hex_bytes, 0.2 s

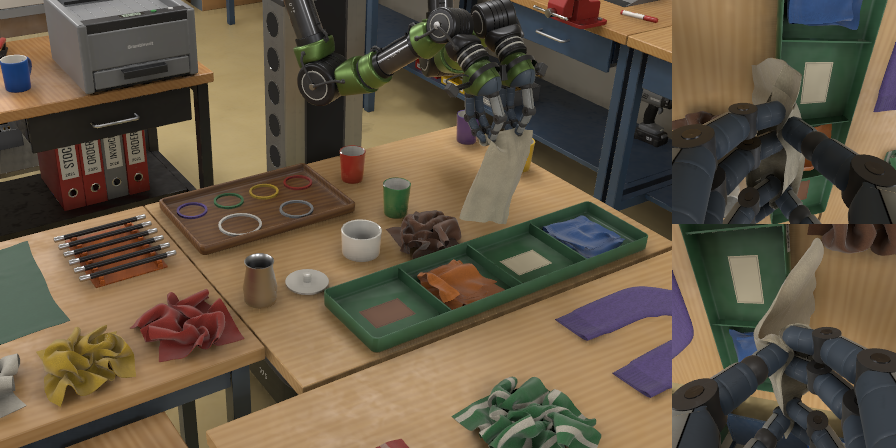R 325 766 1682, 22 96 -19, -52 28 81, 0, tips 0 -6 145, 12 8 145, -12 5 147. L 386 766 1719, 7 96 -28, 48 -28 -83, 0, tips 0 7 145, 12 -8 146, -12 -6 148. Base. Camera 1003, 1 50 86, 100 -1 0

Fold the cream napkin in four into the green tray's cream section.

800803807800800800FFC8008008008008008008008008007FD7F6810800800800FFF800800800800800800800800800800800800
